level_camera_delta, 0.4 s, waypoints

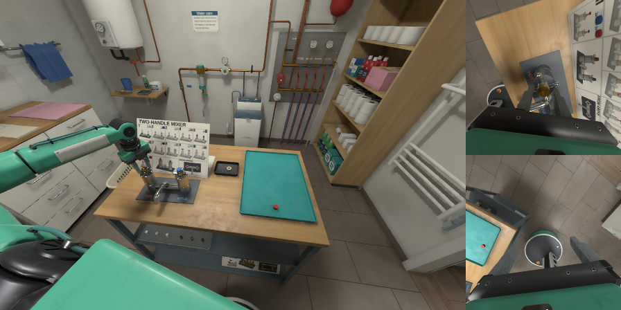R 522 347 114, 0 100 0, 57 0 -82, 110. L -414 514 510, 0 100 0, 53 0 85, 38. Base. Camera 1489, 0 65 76, 100 0 0

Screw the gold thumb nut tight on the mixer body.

R500500500 L500500500500398500500 B500500500
